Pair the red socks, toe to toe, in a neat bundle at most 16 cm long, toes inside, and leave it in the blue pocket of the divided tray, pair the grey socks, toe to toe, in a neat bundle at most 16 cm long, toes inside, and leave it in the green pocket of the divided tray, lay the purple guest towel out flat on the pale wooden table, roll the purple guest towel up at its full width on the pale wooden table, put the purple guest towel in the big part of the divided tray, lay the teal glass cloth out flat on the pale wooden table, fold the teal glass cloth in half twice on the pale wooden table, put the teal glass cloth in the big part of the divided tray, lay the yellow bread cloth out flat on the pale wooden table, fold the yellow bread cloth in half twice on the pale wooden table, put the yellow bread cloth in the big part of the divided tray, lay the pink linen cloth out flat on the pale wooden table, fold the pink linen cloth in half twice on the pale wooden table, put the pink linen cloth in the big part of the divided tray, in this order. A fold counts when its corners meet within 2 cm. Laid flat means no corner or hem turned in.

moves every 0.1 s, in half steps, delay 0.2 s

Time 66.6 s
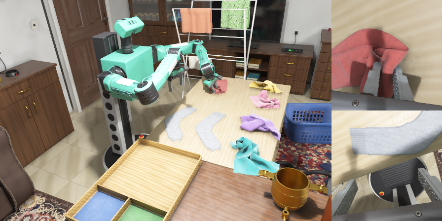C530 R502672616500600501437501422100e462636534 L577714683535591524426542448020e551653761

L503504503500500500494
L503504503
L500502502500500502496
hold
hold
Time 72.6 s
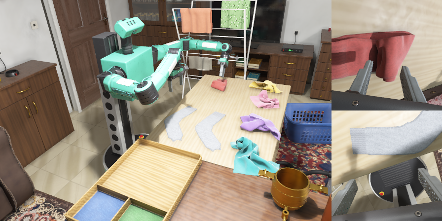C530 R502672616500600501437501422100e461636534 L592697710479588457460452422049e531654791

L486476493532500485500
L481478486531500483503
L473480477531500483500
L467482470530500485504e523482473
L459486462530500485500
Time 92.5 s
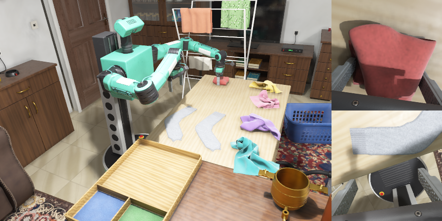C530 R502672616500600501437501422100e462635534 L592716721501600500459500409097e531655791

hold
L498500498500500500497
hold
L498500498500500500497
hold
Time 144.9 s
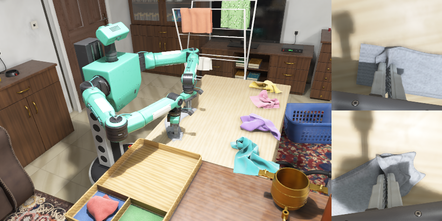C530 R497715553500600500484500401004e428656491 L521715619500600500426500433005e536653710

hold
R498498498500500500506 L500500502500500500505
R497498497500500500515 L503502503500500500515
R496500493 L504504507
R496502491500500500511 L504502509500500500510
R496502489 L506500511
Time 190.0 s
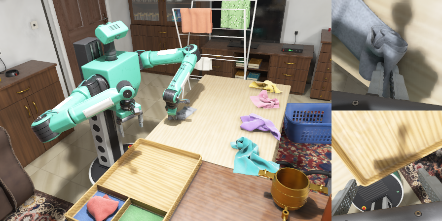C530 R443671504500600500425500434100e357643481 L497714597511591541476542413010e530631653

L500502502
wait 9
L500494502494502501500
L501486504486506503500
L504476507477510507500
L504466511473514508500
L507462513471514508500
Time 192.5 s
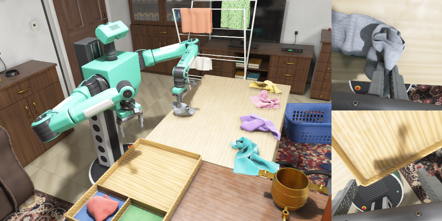C530 R443671504500600500425500434100e357643481 L506699608492599486447484417010e536635706

L529512533477518517500
L527516531477518517500
L525518529477518517500
L524518526479516517500
L521520524481512516500
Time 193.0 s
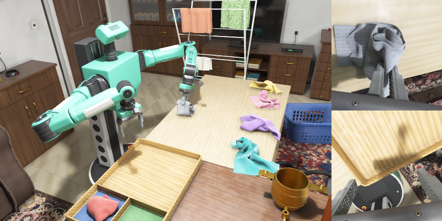C530 R443671504500600500425500434100e357643481 L513702615473592470439460431010e531646726

L519526523483510516500
L518532525485510515500
L513528522488508513500
L510522516490506510500e494512509
L504512507e498504502
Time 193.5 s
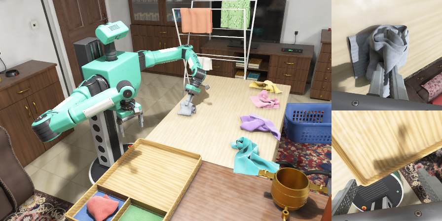C530 R443671504500600500425500434100e357643481 L519708621457581460440442445010e527655735

hold
hold
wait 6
L501498504502502500514
R501498506 L503494505502502500521
R516498529 L516484517
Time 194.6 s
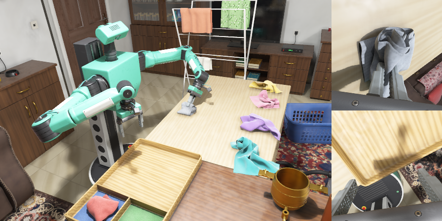C530 R443671504500600500425500434100e357644481 L520710622454578458441438448010e527655735

R532498554498500498500 L526474527502500498504
R545500574498498498500e574482490 L524470526505500493500
R550504581500496500500e586480492 L509470514508500490503
R551504583500494500500e593480494 L503472505512500487500
R551504585500494500500e596484498 L502476502512500487504
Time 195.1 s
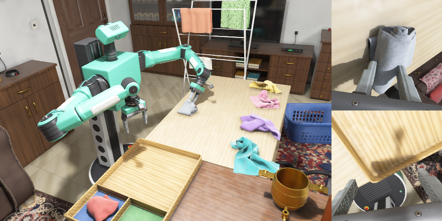C530 R450671515500600499425500433100e371640479 L525705627456581461439441447037e525652738

R549504588502494500500e599484505 L502476502512500487500
R551502587502494500500 L503474503510500488505
R551502587500492498500 L503472505510500488500
R554504589500494498505 L504472507512500487504
R549508588502496500500 L504472509512498489500
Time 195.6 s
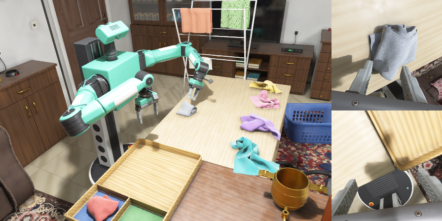C530 R464673537500600499429500429100e397636480 L526699627465589469433454442047e527647735

R545510585502496500503e597488532 L505472513512496489505
R543508587e596486539 L507470521512494489500
R546504590500496498500e598486547 L508470527510494490504
R548506592e599492552 L512470536510494490500
R550508592500496500500e596494557 L513470542512494489505
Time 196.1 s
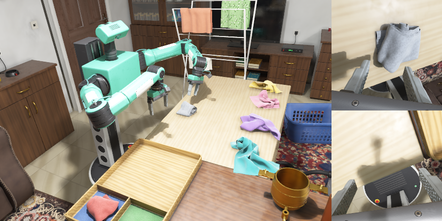C530 R477675560500600500432500427103e423633489 L528692631475594478431467435059e526641735

R550510592e593496562 L514466546512494489500
R550514590502496500504e586502566 L515472550512494489504
R551514587502496498500e578502567 L516468556512494487500
R551514583 L516468558512494489505
R550512581500498498500 L517470562512494489500
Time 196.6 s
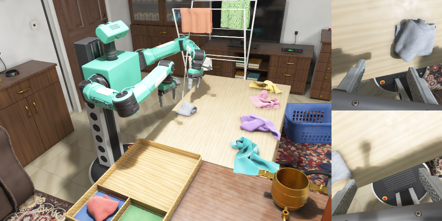C530 R491678583500600500434500425107e447631506 L532685643486598486432480429069e522637742

R548508582502496498500 L520472565512494489504
R549508584 L521472569512494489500
R546508582502496500503 L519470572512494489503
R537506570 L515476562510494490500e475496528
R527504551500498498500 L510482545507496492500
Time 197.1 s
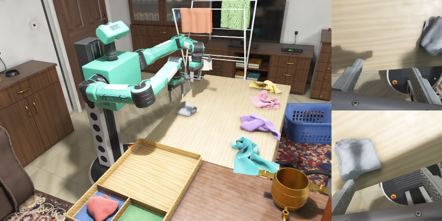C530 R504681605500600500436500423107e463632525 L538677660496600496435494424080e515637751

R511500524 L503490522
R501500506 L499496506504500499500
hold
hold
hold
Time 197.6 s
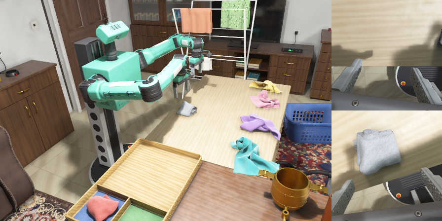C530 R509682614501600499437500422110e467632532 L540674668500600500437500423081e513637754

hold
hold
hold
R497498497 L495498497
R497498495
L495498497
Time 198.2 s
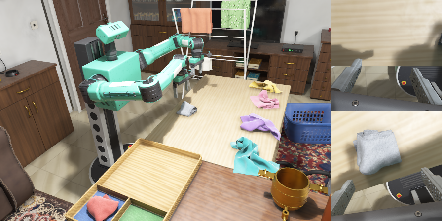C530 R510682614501600500437500422110e467632532 L540675668500600501437500422081e513637754

hold
hold
R506514499
R518532498500498500500
R530554496
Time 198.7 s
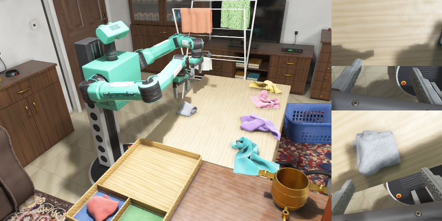C530 R510683614501600500437500422110e467633532 L539675668500600501437500422081e513637754

R536566496502496500500
R531570500502496500500
R523564501500496500500
R510556500
R502550500
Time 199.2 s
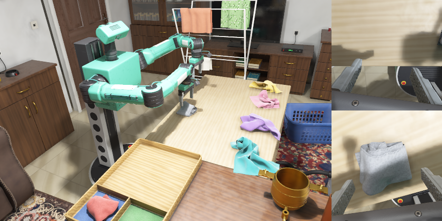C530 R518699613500600500440500420110e469643534 L540675668500600501437500422081e513637754

R498548498
R498544498
R496538499
R494530499
R494522499
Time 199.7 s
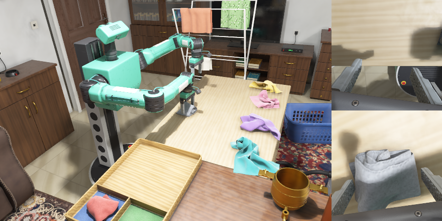C530 R519712613500600500440500420110e470649535 L539675668500600501437500422081e513637754

R498514498
hold
hold
hold
hold
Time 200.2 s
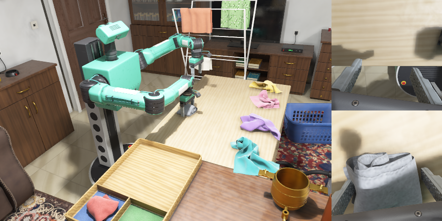C530 R518715613500600500440500420110e470651535 L539675668500600501437500422081e513637754

hold
hold
R498500500
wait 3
R496500499
R496500499500500500497
R498500498500500500509
hold
R498500498500500500497
hold
R498500498500500500497
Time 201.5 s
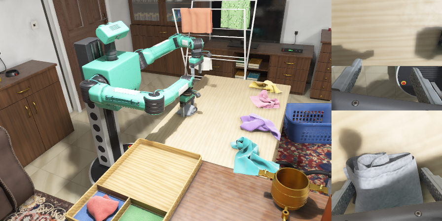C530 R518716613500600500440501420106e470652534 L539675668500600501437500422081e513637754

hold
R498500498500500500497
hold
hold
R498500500498500500497
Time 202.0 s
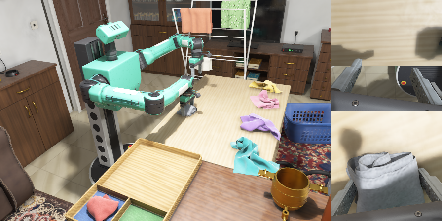C530 R518716613500600501440501420100e470652534 L539675668500600501437500422081e513637754

hold
R498500498500500500497
hold
R498500498500498500497
hold
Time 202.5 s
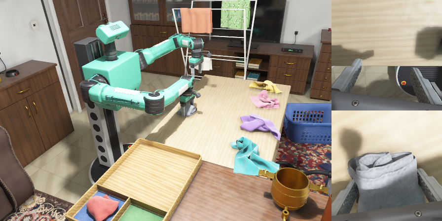C530 R518716613500600501440501420094e470652534 L539675668500600501437500422081e513637754

R498500500498500500497
hold
R496500499500500500497
R496500499500500500500
R498500498500500500497
